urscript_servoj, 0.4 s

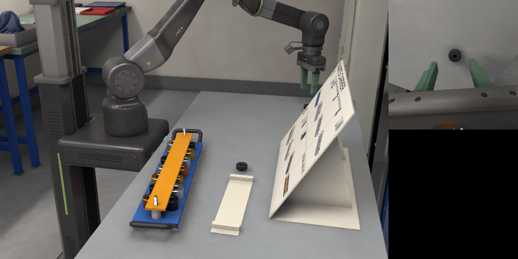R joints -33 54 55 0 71 0, 633 294 83, -1 -1 -100, -55 84 0, 54. Torso joints 416. Base. Camera 629 -1321 584, -23 89 -38, 97 24 -1
servoj([-0.5761, 0.9349, 0.9671, -0.0041, 1.2469, 0.0002])
rq_move(129)
set_torso([0.416])
set_base([0.000, 0.000, 0.0000])

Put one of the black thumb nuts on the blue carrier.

servoj([-0.5832, 0.9709, 0.9581, -0.0026, 1.2110, -0.0269])
